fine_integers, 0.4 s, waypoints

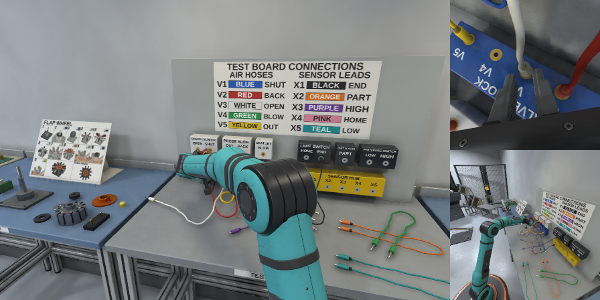R 875 318 77, 71 -51 -49, 7 74 -66, 20. Base. Camera -167 163 563, 93 14 -33, 14 -99 -1
87541,31764,7731,-2686,21999,-8763,2040,0,0,0

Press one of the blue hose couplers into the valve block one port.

85462,33142,9097,-2679,22011,-8774,2040,3,3,-1
